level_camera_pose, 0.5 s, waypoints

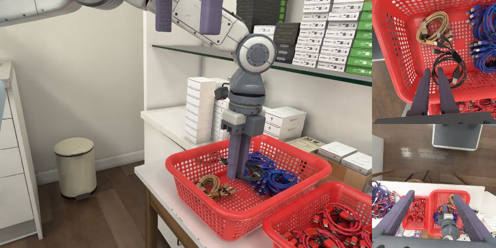R -3 -10 274, 0 100 0, -54 0 84, 80. L 121 274 448, 0 100 -1, 84 1 54, 14. Camera 392, 2 36 93, 100 -5 0
R499497319500600500446500584080 L530568362500600499584501554014

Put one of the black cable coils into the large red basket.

L531570363502600500587498550010
